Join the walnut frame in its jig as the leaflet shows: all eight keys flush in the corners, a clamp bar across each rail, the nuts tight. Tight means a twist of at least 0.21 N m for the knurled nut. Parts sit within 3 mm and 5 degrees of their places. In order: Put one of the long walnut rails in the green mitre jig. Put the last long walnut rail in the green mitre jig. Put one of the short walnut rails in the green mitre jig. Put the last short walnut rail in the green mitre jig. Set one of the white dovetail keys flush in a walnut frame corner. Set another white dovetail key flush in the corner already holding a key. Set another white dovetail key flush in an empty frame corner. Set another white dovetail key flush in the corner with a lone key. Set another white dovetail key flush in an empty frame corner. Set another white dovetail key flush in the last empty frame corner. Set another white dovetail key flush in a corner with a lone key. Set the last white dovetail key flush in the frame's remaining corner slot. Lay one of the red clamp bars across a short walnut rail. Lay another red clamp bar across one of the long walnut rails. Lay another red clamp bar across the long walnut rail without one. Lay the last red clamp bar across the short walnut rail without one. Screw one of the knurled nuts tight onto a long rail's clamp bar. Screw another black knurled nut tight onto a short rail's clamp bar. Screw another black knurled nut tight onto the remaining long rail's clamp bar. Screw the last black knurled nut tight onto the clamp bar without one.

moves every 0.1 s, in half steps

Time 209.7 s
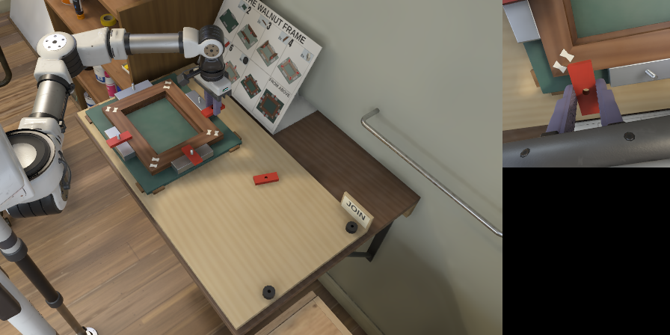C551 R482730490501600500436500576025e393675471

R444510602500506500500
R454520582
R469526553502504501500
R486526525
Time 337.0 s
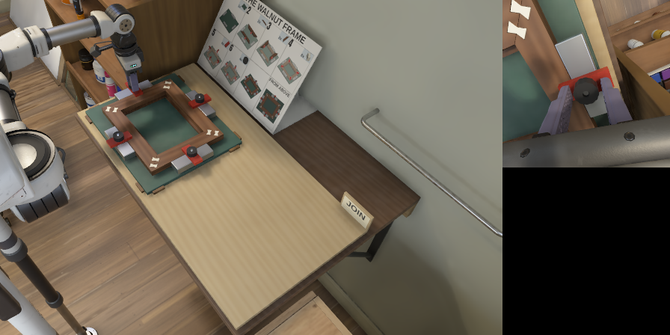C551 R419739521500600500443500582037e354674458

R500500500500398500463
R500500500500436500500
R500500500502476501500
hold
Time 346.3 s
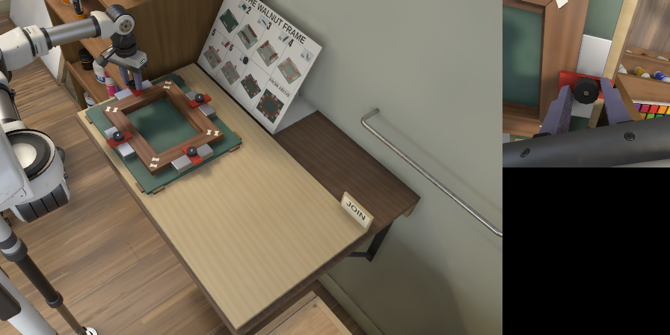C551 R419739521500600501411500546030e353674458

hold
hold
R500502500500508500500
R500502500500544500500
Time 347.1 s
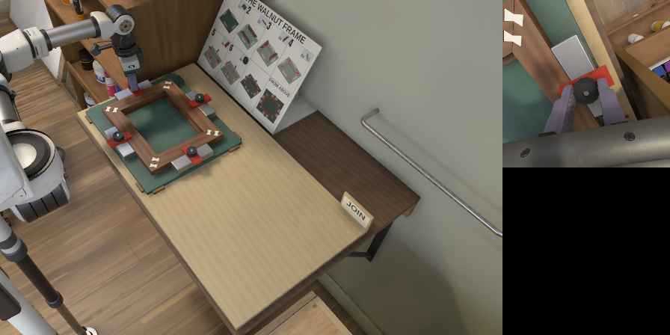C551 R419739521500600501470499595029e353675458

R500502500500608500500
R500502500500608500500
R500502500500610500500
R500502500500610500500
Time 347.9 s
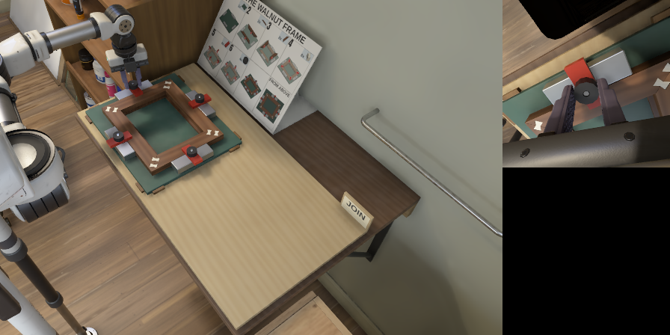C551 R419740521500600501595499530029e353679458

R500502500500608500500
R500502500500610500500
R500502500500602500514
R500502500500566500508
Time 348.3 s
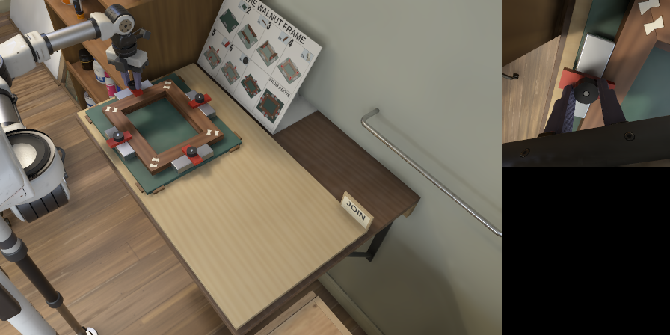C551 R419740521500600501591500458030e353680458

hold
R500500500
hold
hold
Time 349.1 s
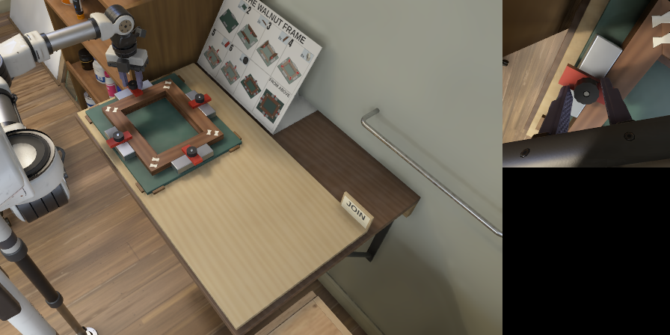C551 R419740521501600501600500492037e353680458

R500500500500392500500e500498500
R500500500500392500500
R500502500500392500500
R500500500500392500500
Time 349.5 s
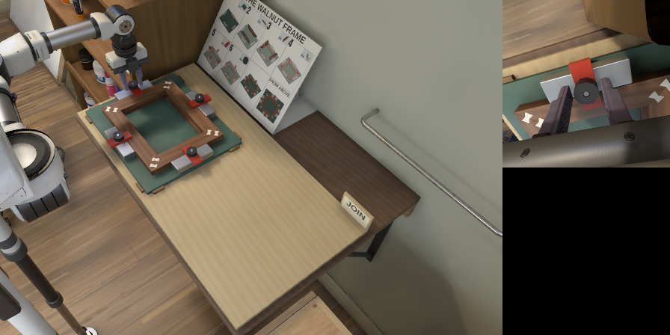C551 R419740521500600501576499565037e353679458

R500500500500392500500
R500500500500390500500
R500500500500390500500
R500500500500392500500
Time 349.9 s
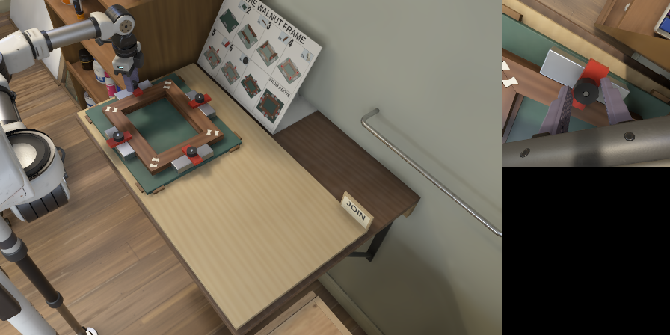C551 R419740521500600501507499600037e353677458

R500500500500392500500
R500500500500392500500e500500500
R500498500500392500500
R500500500501392498500
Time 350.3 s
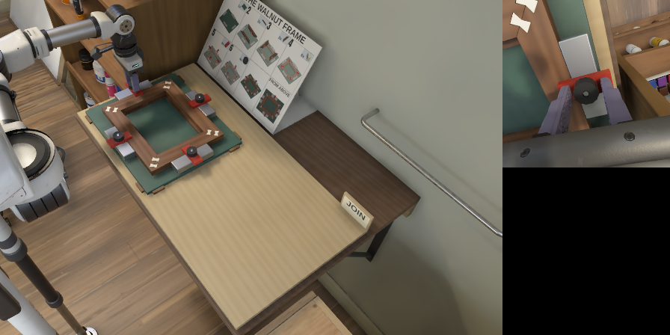C551 R419740521500600501435499576037e353676458

R500500500500398500463
R500500500500434500500
hold
R498500499500496500500
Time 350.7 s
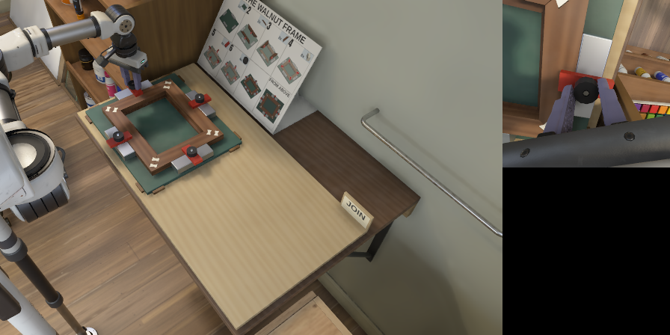C551 R419740521500600501411500546029e353674458

R498500499
hold
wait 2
R498500499500544500500
R498500499500588500500
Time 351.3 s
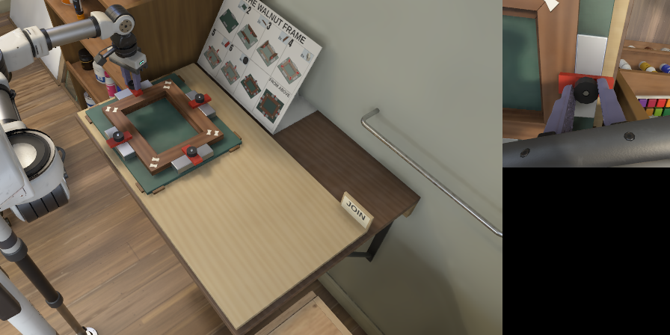C551 R419740521500600501422500562029e353674458

R498500499500608500500
R498500499500610500500
R498500499500610500500
R498500499500610500500
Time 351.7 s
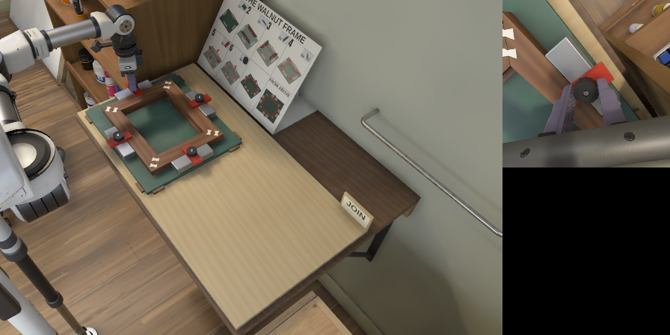C551 R419740521500600501488499599029e353676458

R498500499500610500500
R498500499500610500500
R498500499500610500500
R498500499500610500500
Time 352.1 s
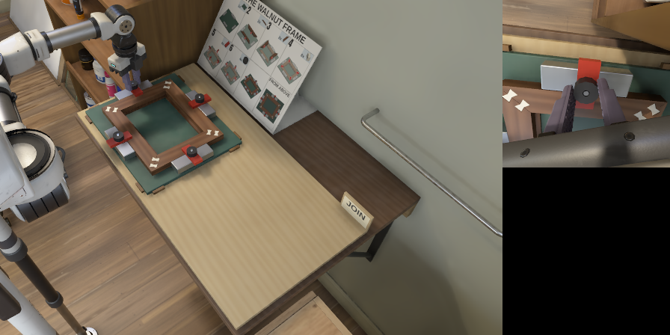C551 R419740521500600501562499579029e353678458

R498500499500610500500
R500500500500610500500
R500500500500610500500
R500500500500610500500
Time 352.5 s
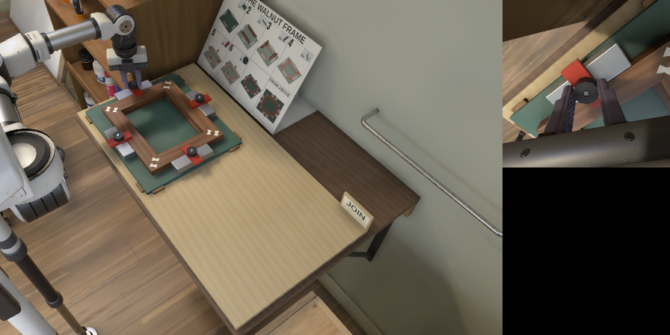C551 R419740521500600501599500511029e353679458

R500500500500610500500
R500500500500602500514
R500500500500564500508
R500500500500526500500
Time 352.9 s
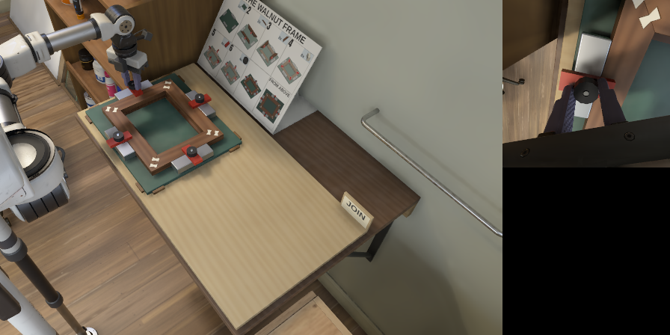C551 R419740521500600501589500455029e353680458

hold
hold
hold
R500500500500490500500
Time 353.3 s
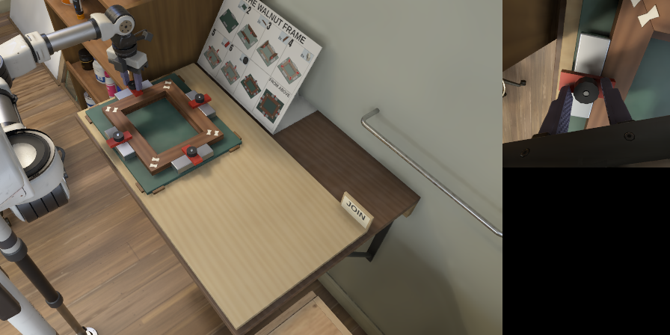C551 R419740521500600501589500454037e353680458

R500500500500450500500
R500500500500408500500
R500500500500384500500
R500500500500380500500
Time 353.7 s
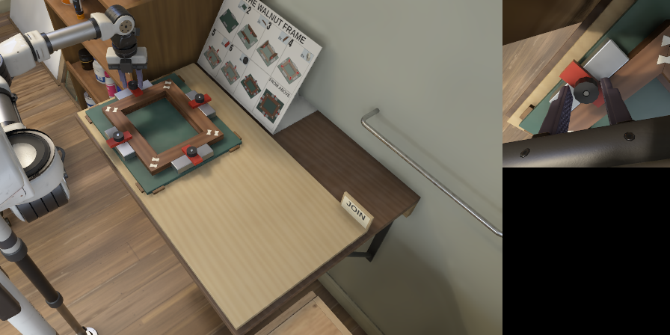C551 R419740521500600501598500519037e353679458

R500500500500380500500e500500500
R500500500500380500500
R500500500500378500500
R500500500500378500500
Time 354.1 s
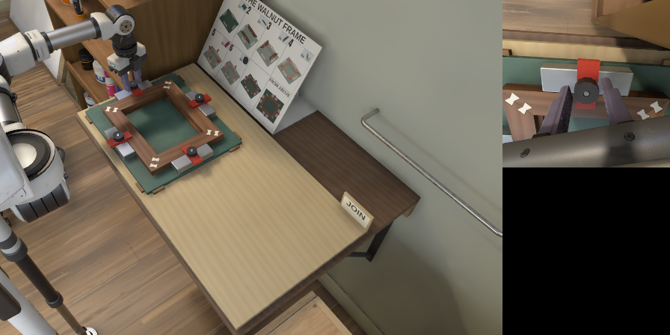C551 R419740521500600501549499587037e353678458

R500500500500380500500
R500500500500380500500
R500500500500380500500
R500500500500388500463
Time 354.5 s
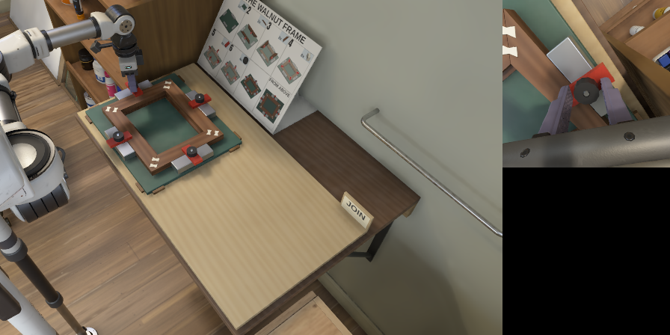C551 R419740521500600501465500594037e353676458

R500500500500428500500
R500500500500472500500
hold
hold
hold
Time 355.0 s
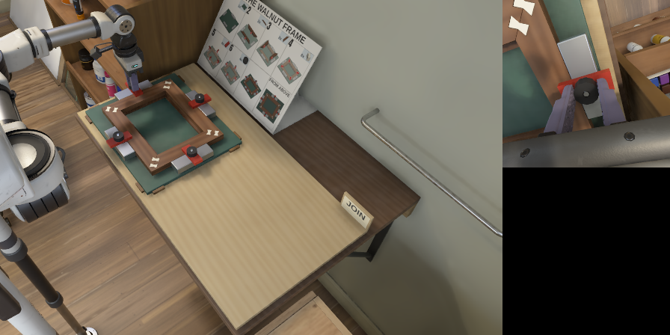C551 R419740521500600500446500584028e353675458

R500500500500508500500
R500500500500548500500
R500500500500592500500
R500500500500616500500
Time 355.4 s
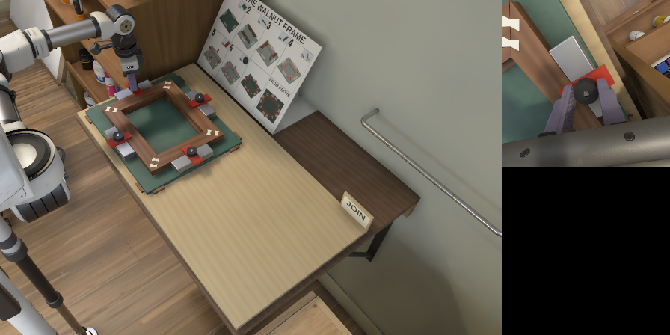C551 R419740521500600501476499597028e353676458

R500500500500620500500
R500500500500620500500
R500500500500620500500
R500500500500622500500
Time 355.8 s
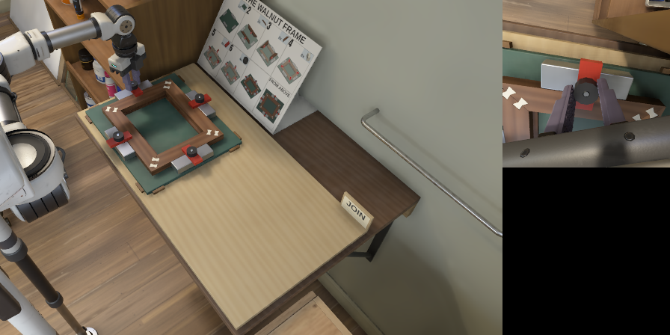C551 R419740521500600501559499581028e353678458

R500500500500622500500
R500500500500620500500
R500500500500620500500
R500500500500622500500
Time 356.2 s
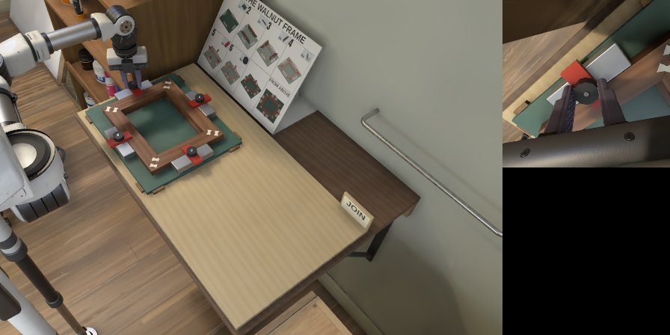C551 R419740521500600501600500507028e353679458

R500500500500614500514
R500500500500572500508
R500500500500528500500
hold
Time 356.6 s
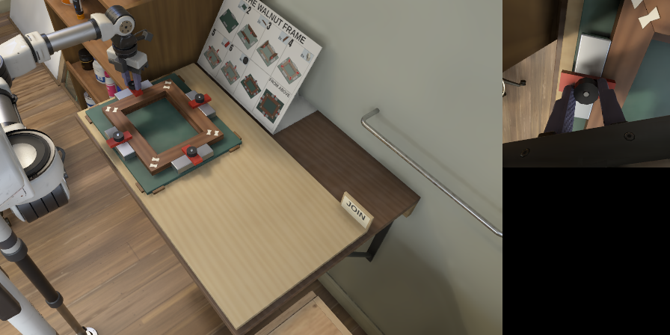C551 R419740521500600502589501454030e353680458

hold
hold
R500500500500492500500
R500500500500452500500
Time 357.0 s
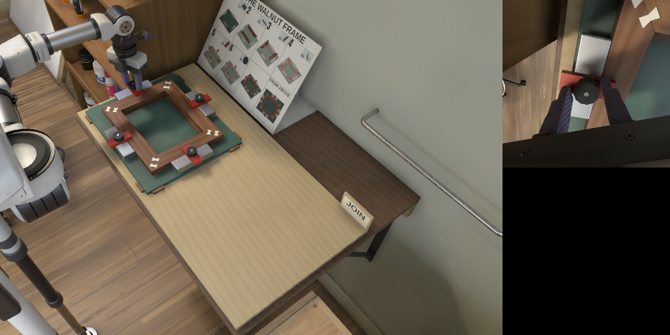C551 R419740521500600502590501456036e353680458

R500500500500408500500e500502500
R501500498500384500500
R501500498500378500500
R500500500500378500500
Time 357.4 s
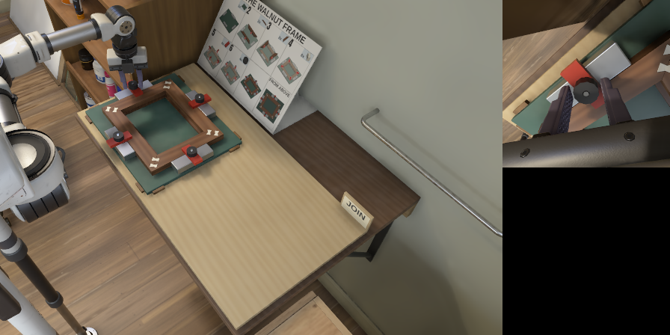C551 R419740521500600501596500529036e353680458

R500500500501380498500
R500500500501380498500
R498500499500380500500
R500500500500378500500
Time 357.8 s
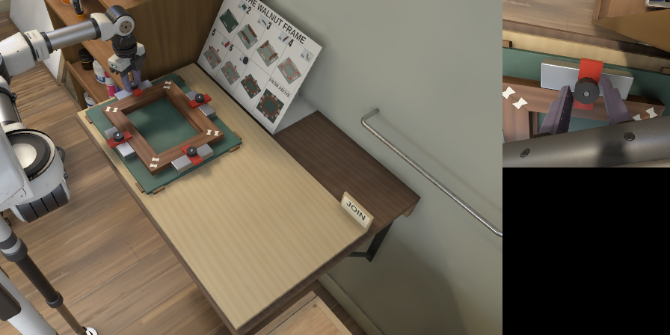C551 R419740521500600501540499592036e353678458

R500500500500378500500
R500500500500380500500
R500500500500388500464
R500500500501428498500
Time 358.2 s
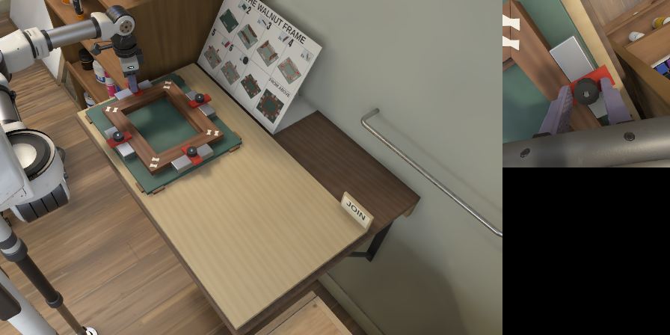C551 R419740521500600501457499590036e353675458

R500500500501472498500
hold
hold
hold
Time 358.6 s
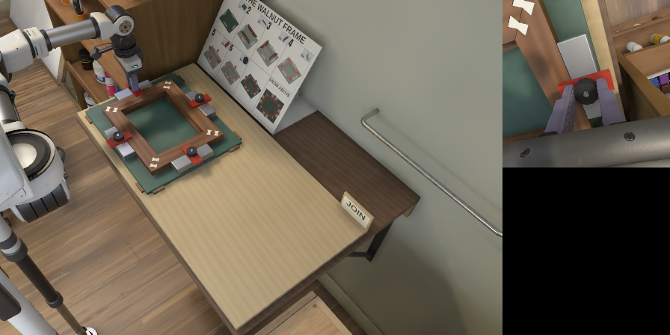C551 R419740521501600501446499584027e353675458

R500500500500508500500
R500500500500548500500
R500500500500592500500
R500500500499616502500
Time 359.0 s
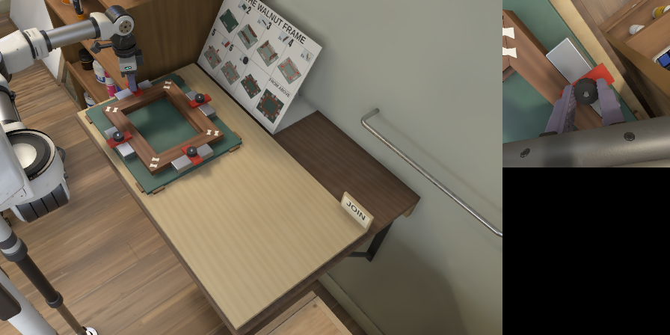C551 R419740521501600501487499599027e353676458

R500500500500620500500
R500500500500622500500
R500500500500622500500
R500500500500620500500
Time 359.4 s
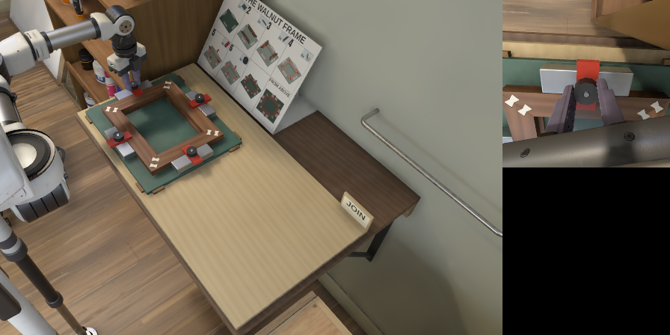C551 R419740521500600501568499574027e353678458

R500500500500620500500
R501500498500622500500
R501500498500622500500
R501500498500620500500
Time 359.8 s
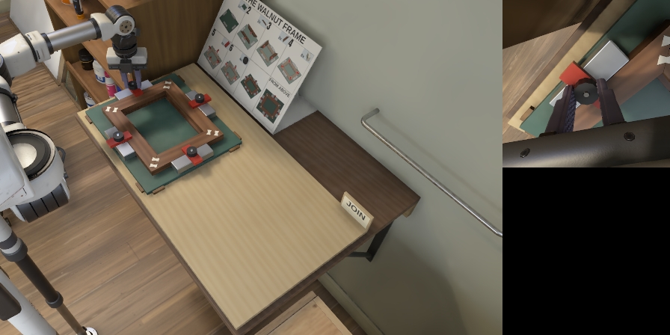C551 R419740521500600501600500496027e353680458

R501500498500612500514
R498500499500572500510
R498500499500528500500
hold
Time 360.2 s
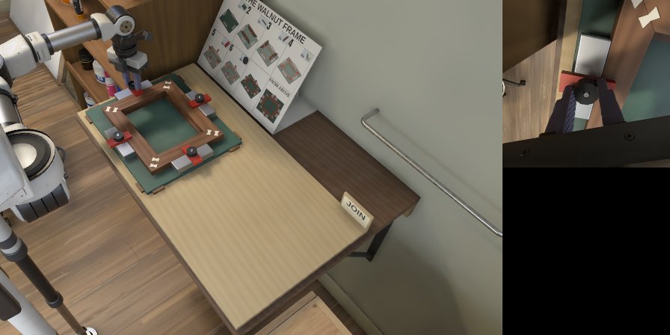C551 R419740521500600501589500454031e353680458

R499500498500500500500
hold
hold
hold
R499500502500452500500
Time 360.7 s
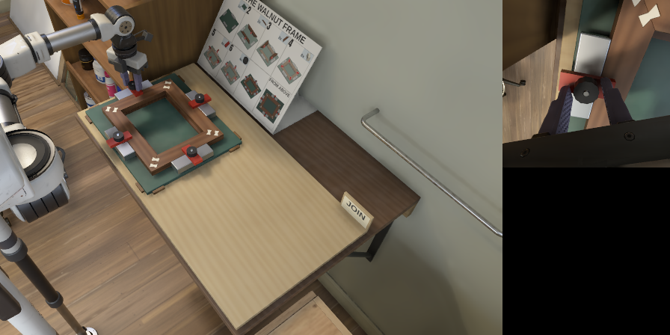C551 R419740521500600501589500454037e352680458

R499500502500402500500e500502500
R500500500500380500500
R501500498500380500500
R500498500500380500500
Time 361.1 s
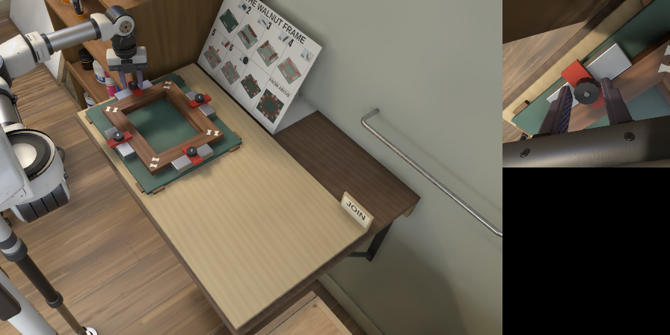C551 R419740521500600501596500529037e353680458

R500500500500380500500
R500500500500378500500
R500500500500378500500
R502500501500380500500
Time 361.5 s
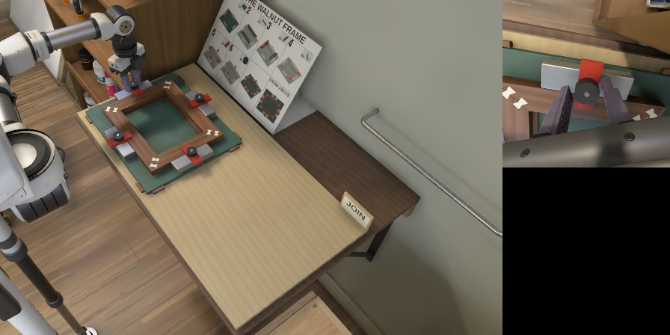C551 R419740521500600501539499592037e353678458

R502500501500380500500
R500500500500380500500
R498500499500388500463e500498500
R500500500500428500500
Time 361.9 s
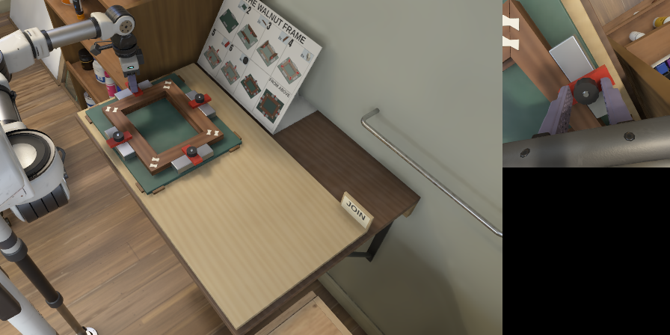C551 R419740521500600501457500590037e353676458

R500500500500472500500
hold
hold
hold
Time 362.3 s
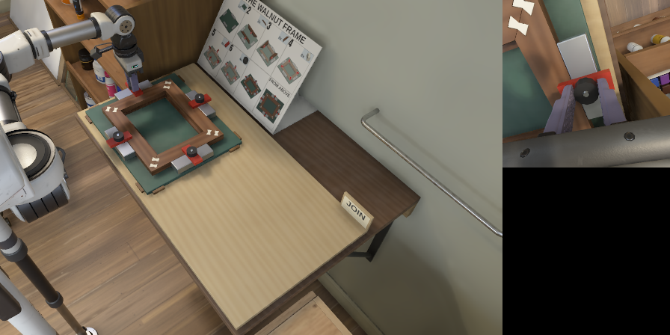C551 R419740521500600500446500584029e353676458

R500500500500508500500
R500500500500548500500
R500500500500592500500
R500500500500616500500
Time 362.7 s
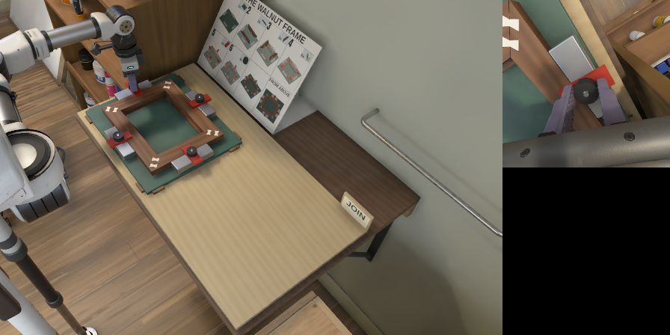C551 R419740521500600501476499597029e353677458

R500500500500620500500
R500500500500620500500
R500500500500620500500
R500500500500622500500
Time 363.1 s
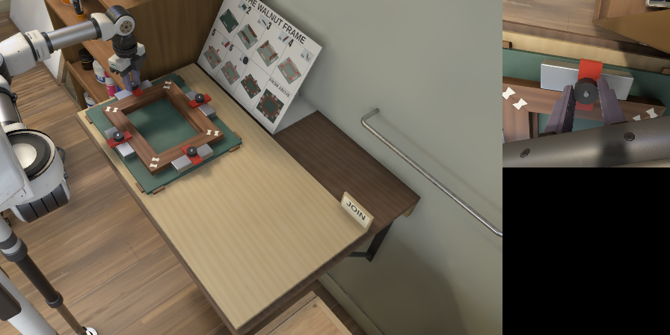C551 R419740521500600501559499581029e353679458

R500500500500622500500
R500500500500620500500
R500500500500620500500
R500500500500622500500
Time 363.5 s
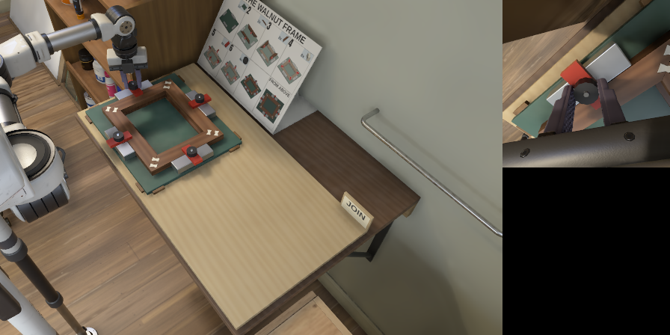C551 R419740521500600501600500507029e353680458

R500500500500614500515
R500500500500572500508
R500500500500528500500
hold
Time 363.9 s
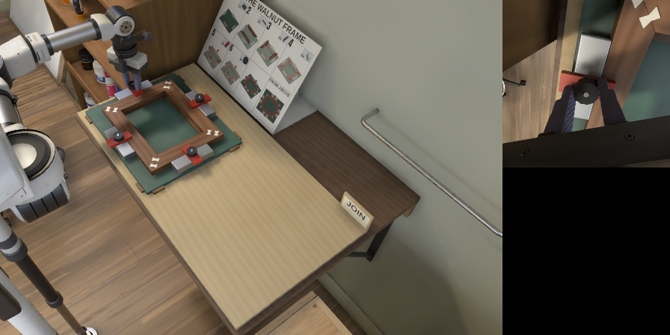C551 R419740521500600502589501454029e352681458

hold
hold
R500500500500492500500
R500500500500452500500
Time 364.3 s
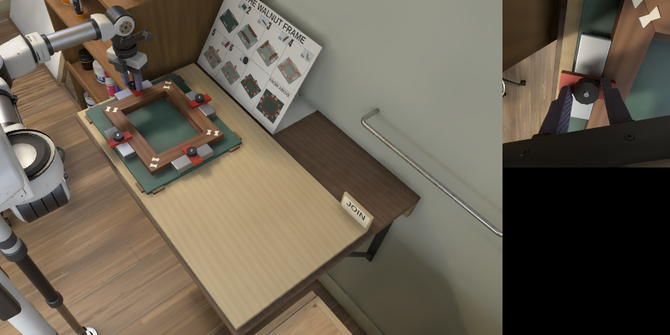C551 R419740521500600501590501456037e352681458

R500500500500408500500
R500500500500384500500
R500500500500378500500
R500500500500378500500e500500500
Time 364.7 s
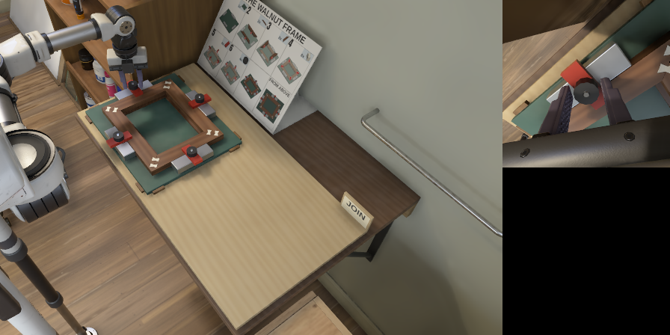C551 R419740521500600501596500529037e353679458

R500500500501380498500
R500500500501380498500
R499500498500380500500
R500500500500380500500
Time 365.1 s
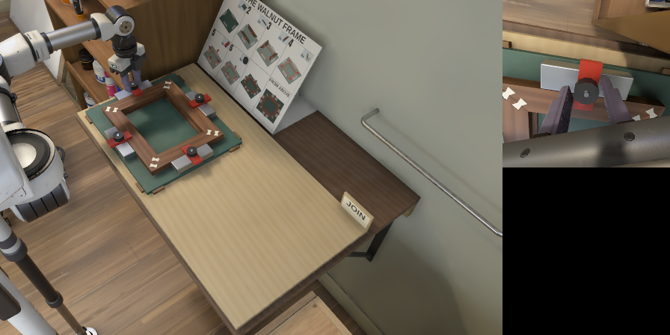C551 R419740521500600501540499592037e353678458

R500500500500378500500
R500500500500378500500
R500500500500388500463
R500500500500428500500
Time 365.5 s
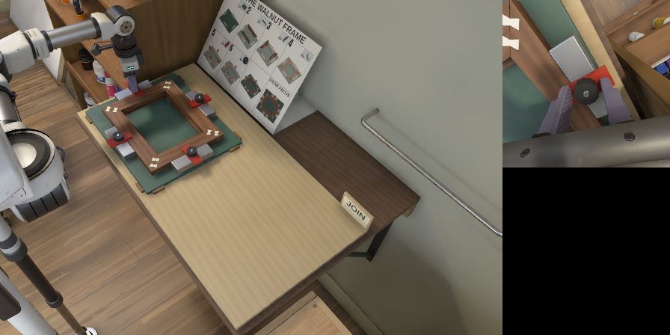C551 R419740521500600501457499590037e353676458

hold
R500500500501496498500
hold
R500500500500500500500
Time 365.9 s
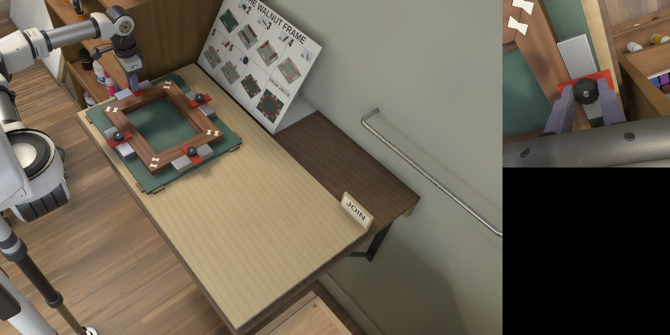C551 R419740521500600501446499584029e353676458

R500500500500508500500
R500500500500544500500
R500500500500586500500
R500500500500608500500
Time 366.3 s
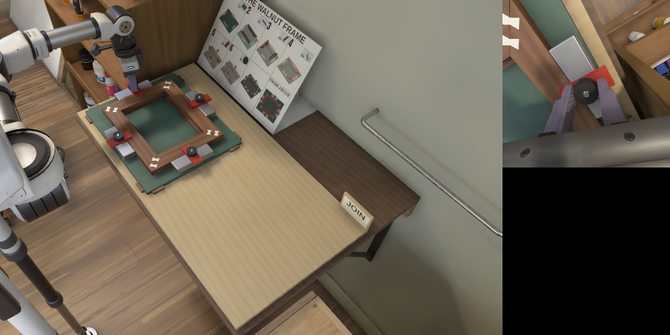C551 R419740521500600501474499597029e353677458

R500500500500612500500
R500500500500612500500
R500500500500610500500
R500500500500610500500
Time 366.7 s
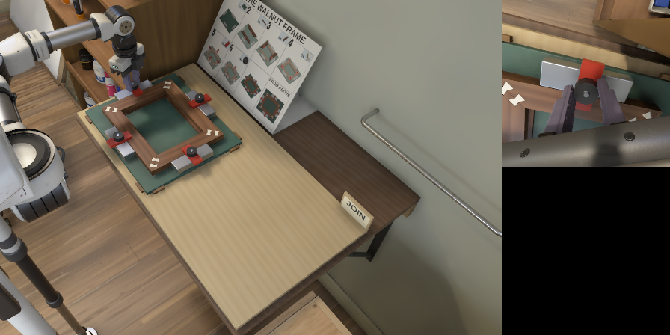C551 R419740521500600501551499586029e353678458

R500500500500612500500
R500500500500612500500
R500500500500604500500
R501500498500568500500
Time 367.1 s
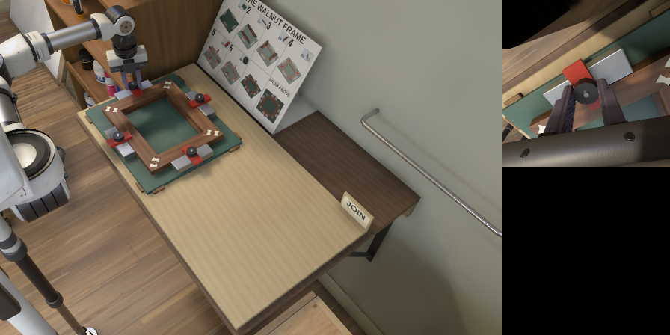C551 R419740521500600501597500525029e353680458

R501500498500528500500
hold
hold
R500500500500502500515
R500500500500502500514
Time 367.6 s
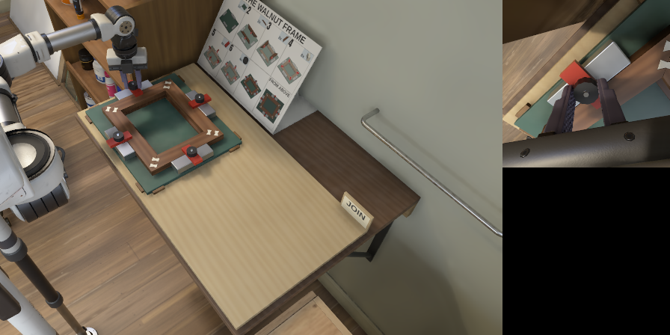C551 R419740521500600501599500513029e353680458

hold
hold
hold
hold
R500496500
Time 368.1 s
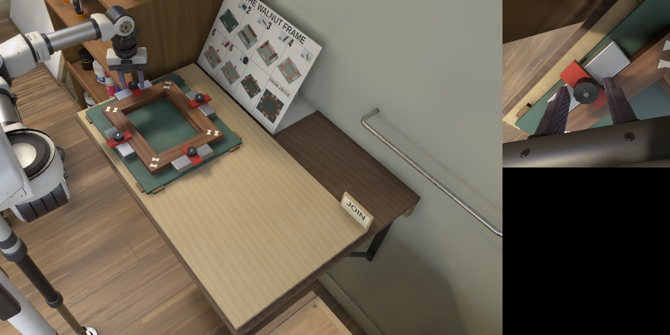C551 R419740521500600501599500513043e353680458

R500478500
R500452500
R501418498
R502390492
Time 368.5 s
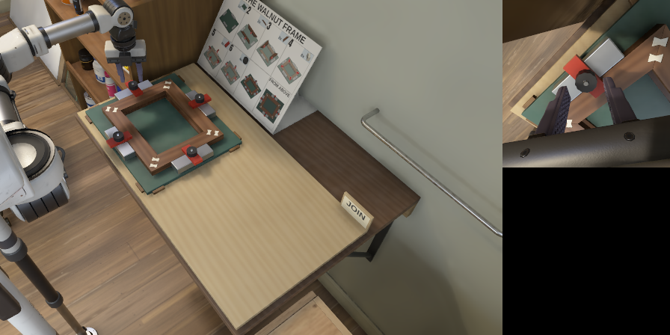C551 R419731520500600501599500512043e353675458

R506376479
R514380462500500500527
R523408438
R530442417
